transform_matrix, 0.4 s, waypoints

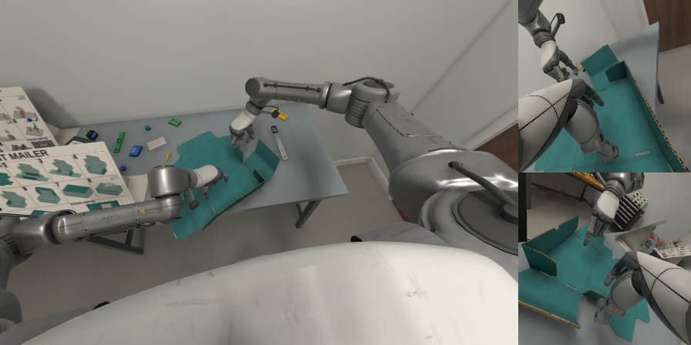R 631 -66 104, -2 2 -100, -34 94 3, 16, tips 16 28 122, 17 73 124, 7 47 80, -11 43 71. L 458 70 79, 3 -2 -100, -60 80 -3, 57, tips 10 0 134, 16 -100 135, 7 -46 80, -11 -44 72. Base. Head -13 58. Camera 123 -15 682, 52 -12 -85, -23 -97 0
right matrix: -0.942 -0.336 -0.021 0.631 -0.336 0.941 0.025 -0.066 0.011 0.030 -0.999 0.104; gripper: 0.016; thumb: 0.016 0.028 0.122; index: 0.017 0.073 0.124; middle: 0.007 0.047 0.080; ring: -0.011 0.043 0.071
left matrix: -0.797 -0.603 0.032 0.458 -0.604 0.797 -0.019 0.070 -0.014 -0.035 -0.999 0.079; gripper: 0.057; thumb: 0.010 0.000 0.134; index: 0.016 -0.100 0.135; middle: 0.007 -0.046 0.080; ring: -0.011 -0.044 0.072
base: 0.000 0.000 0.000
head: -0.234 1.008

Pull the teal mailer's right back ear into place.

right matrix: -0.950 -0.312 -0.003 0.636 -0.312 0.950 0.005 -0.047 0.001 0.006 -1.000 0.050; thumb: 0.016 0.028 0.123; middle: 0.007 0.046 0.078
left matrix: -0.677 -0.734 0.061 0.447 -0.736 0.677 -0.019 0.066 -0.027 -0.058 -0.998 0.093; gripper: 0.045; thumb: 0.012 -0.009 0.132; index: 0.016 -0.093 0.133; middle: 0.007 -0.047 0.080; ring: -0.011 -0.044 0.071
